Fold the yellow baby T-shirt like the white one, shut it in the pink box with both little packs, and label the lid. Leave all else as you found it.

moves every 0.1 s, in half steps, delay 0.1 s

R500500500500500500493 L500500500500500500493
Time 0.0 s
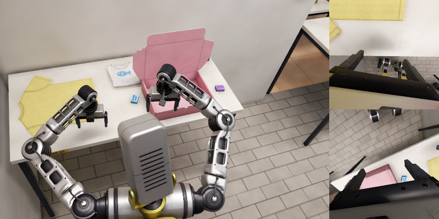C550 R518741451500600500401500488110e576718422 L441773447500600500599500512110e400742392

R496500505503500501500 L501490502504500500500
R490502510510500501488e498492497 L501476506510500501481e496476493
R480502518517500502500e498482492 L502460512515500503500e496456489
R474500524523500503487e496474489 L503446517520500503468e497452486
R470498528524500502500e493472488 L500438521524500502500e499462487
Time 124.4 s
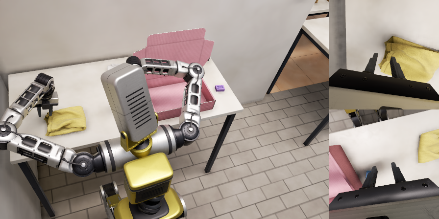C550 R472764483480598493408479468040e552726498 L382777463483598494591518537036e374725396

R427528484494500515500e456514504 L495474498502500492500
R426532482495500516500e458518503 L495474498504500491500
R426532482495500516500 L495474498504500491500
R427534481495500516503 L495472498504500491500
R428536483494500517500 L495472498502500492500
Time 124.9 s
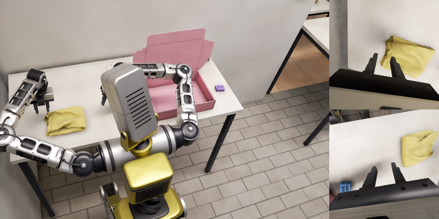C550 R452771478468594489411466469040e539730499 L380770462491600497592509537036e374725393

R428534483494500517495 L496474500501500490500
R429532485495500516500 L496476500502500492500
R443526489496500514500 L497482499503500494500
R462518494497500511500 L498486501502500495500
R482510496
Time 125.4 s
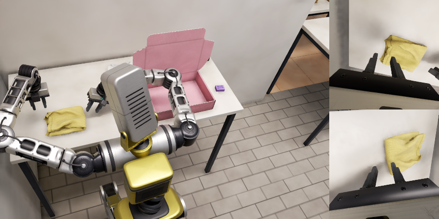C550 R433780474455588484417452471038e528739498 L379763462499600500593501537036e374724392

L500498500
R500500500
hold
hold
R496504500
R490508499
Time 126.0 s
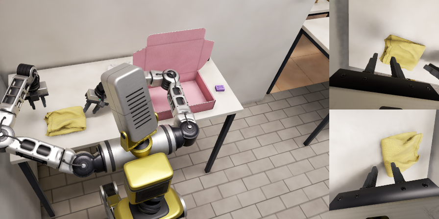C550 R431781474453587484418450471038e527740498 L379763462500600500593500537036e374724392

R487514498
R486518496
R485520494
R484520495500500500503
R486520496
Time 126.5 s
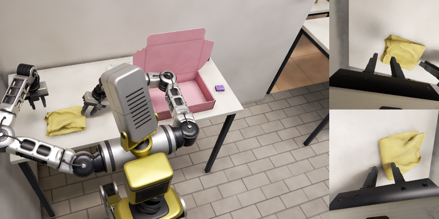C550 R427785473453587483418450471041e524742498 L379763462500600500593500537036e374724392

R489520497500500500496
R492516498
R494512497
hold
hold
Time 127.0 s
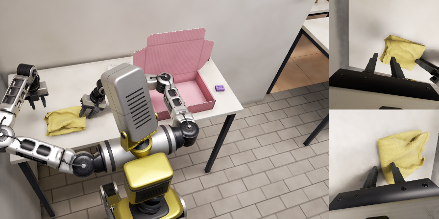C550 R425790472453587483418450471037e521744497 L379763462500600500593500537036e374724392

hold
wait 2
R497502499500500500494
R495506498500500500488
R495506498
R496506500500500500494
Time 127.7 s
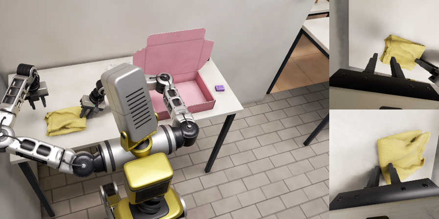C550 R424790472453587483418450471025e521745497 L379763462500600500593500537036e374724392

R496504500
R495504498500500500493
R495504498
hold
R499502498
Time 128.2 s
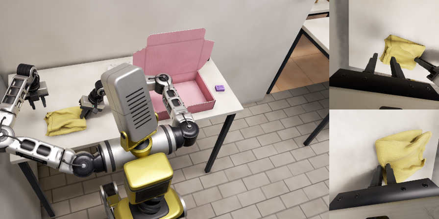C550 R423791472453587483418450471013e519745496 L379763462500600500593500537036e374724392

R499502498500500500494
R499502498500500500494
hold
hold
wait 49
R500492500501500497500
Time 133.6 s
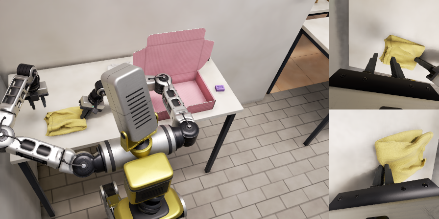C550 R423791472453586483418450471005e519745496 L379763462500600500593500537036e374724392

R502482499502500495500
R502468499502500492500
R504458502504500491500
R505454502505500488500
R505454502505500488500
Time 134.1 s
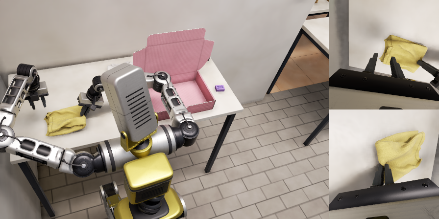C550 R423784472458590485415456470005e517741495 L379763462500600500593500537036e374724392

R506454503504500486500
R506452503506500485500
R507450505506500485500
R507448505506500485500
R510446506506500485500
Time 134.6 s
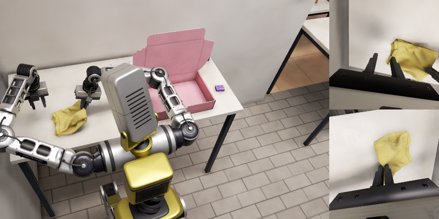C550 R425771473470595490410469469005e512731491 L379763462500600500593500537036e374724392

R512444505506500485500
R514446504506500485500
R516446505506500485500
R519446505504500486500
R523446508505500488500
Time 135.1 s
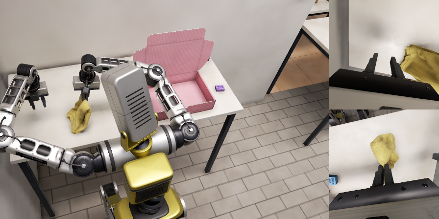C550 R429756474483598494407482467005e508721485 L379763462500600500593500537036e374724392

R526446509505500488500
R530446508505500488500
R534448511503500489500
R537448513504500491500e517460486
R544450517502500492500e531450485
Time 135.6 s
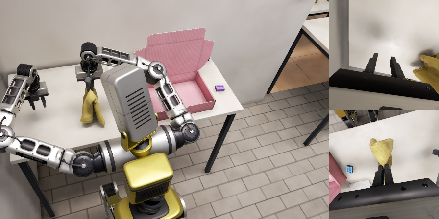C550 R437742476494600498406493467005e508713480 L379763462500600500593500537036e374724392

R551450517503500494500e539450487
R559454519503500494500e544458493
R563458522502500495500e550462495
R552466519500500496500e542466492
R537476513e531474489
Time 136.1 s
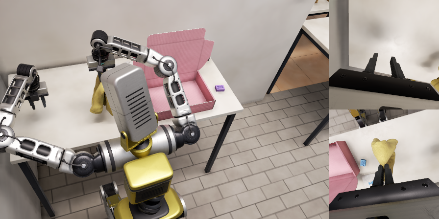C550 R452729481499600500406499467005e518701477 L379763462500600500593500537036e374724392

R518488508e515486494
hold
hold
hold
hold
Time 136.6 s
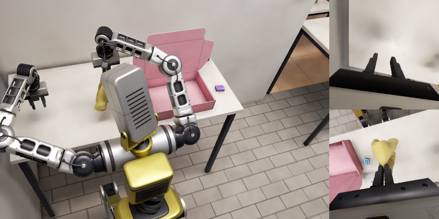C550 R455727483500600500406500467005e523697476 L379763462500600500593500537036e374724392

hold
hold
hold
hold
hold
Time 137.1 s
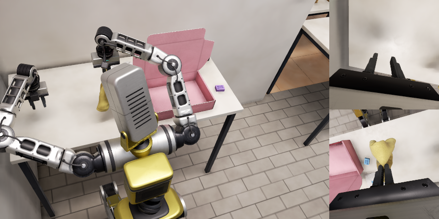C550 R455727483500600500406500467005e523697476 L379763462500600500593500537036e374724392

hold
hold
hold
hold
hold
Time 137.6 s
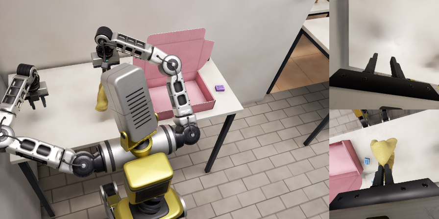C550 R455727483500600500406500467005e523697476 L379763462500600500593500537036e374724392

hold
hold
hold
hold
hold
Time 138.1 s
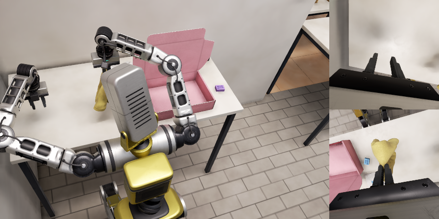C550 R455727483500600500406500467005e523697476 L379763462500600500593500537036e374724392

hold
hold
hold
hold
hold
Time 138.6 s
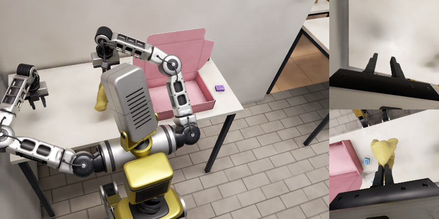C550 R455727483500600500406500467005e523697476 L379763462500600500593500537036e374724392

hold
hold
hold
hold
hold
